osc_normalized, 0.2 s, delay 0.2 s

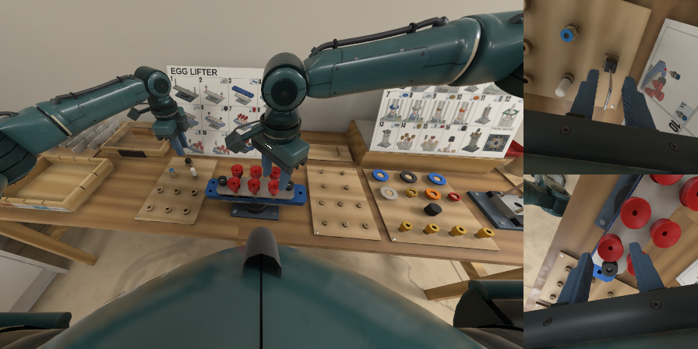R 367 -31 148, -1 1 -100, 77 64 0, 43. L 557 263 77, 0 0 -100, 100 -7 0, 29. Base. Head 0 49. Camera 108 0 456, 66 0 -75, 0 -100 0

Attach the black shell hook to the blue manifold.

[-0.001, 0.001, 0.029, 0.003, -0.002, -0.001, 0.22, 0.002, -0.004, -0.108, 0.000, 0.000, 0.000, 0.48, 0.000, 0.000, 0.000, 0.000, 0.000]
